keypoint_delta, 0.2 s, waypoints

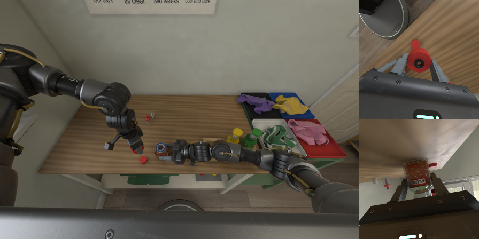R -82 634 286, -88 44 19, -21 0 -98, 58. L -197 555 276, 0 100 -1, -62 0 79, 56. Base. Camera 682, 0 79 62, 100 0 0

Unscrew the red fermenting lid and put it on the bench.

R500500500497500488502500513 L449526493515501500485501501 B500500500
